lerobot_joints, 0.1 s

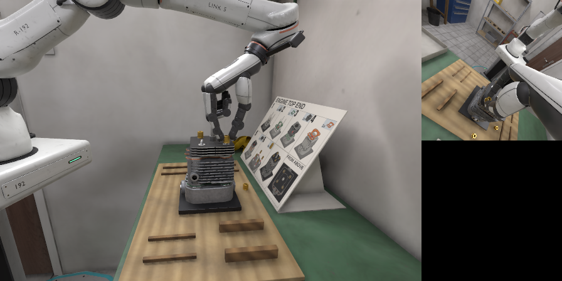R joints -16 50 54 -63 147 115, 625 123 1009, 1 -1 -100, -94 -35 0, 0, tips 20 50 176, 23 81 178, 9 62 93, -14 58 83, -30 58 75. Torso joints 549. Base. Camera 686 -410 1144, -18 94 -28, 98 18 -1
{"j1.pos": -15.7, "j2.pos": 50.5, "j3.pos": 53.7, "j4.pos": -63.4, "j5.pos": 147.4, "j6.pos": 115.3, "grip.pos": 0, "thumb_x.pos": 20.4, "thumb_y.pos": 49.5, "thumb_z.pos": 176.3, "index_x.pos": 22.6, "index_y.pos": 80.9, "index_z.pos": 178.4, "middle_x.pos": 9.5, "middle_y.pos": 61.7, "middle_z.pos": 93.3, "ring_x.pos": -13.7, "ring_y.pos": 58.1, "ring_z.pos": 83.2, "little_x.pos": -30.2, "little_y.pos": 57.8, "little_z.pos": 75.0, "t1.pos": 548.5, "forward.pos": 0.0, "left.pos": 0.0, "turn_left.pos": 0.0}

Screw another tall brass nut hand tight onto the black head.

{"j1.pos": -10.9, "j2.pos": 51.9, "j3.pos": 51.3, "j4.pos": -51.1, "j5.pos": 147.9, "j6.pos": 134.5, "grip.pos": 0, "thumb_x.pos": 22.3, "thumb_y.pos": 51.7, "thumb_z.pos": 175.3, "index_x.pos": 22.6, "index_y.pos": 78.5, "index_z.pos": 177.2, "middle_x.pos": 9.5, "middle_y.pos": 62.7, "middle_z.pos": 95.3, "ring_x.pos": -14.8, "ring_y.pos": 59.1, "ring_z.pos": 85.2, "little_x.pos": -30.2, "little_y.pos": 57.8, "little_z.pos": 77.0, "t1.pos": 548.5, "forward.pos": 0.0, "left.pos": 0.0, "turn_left.pos": 0.0}
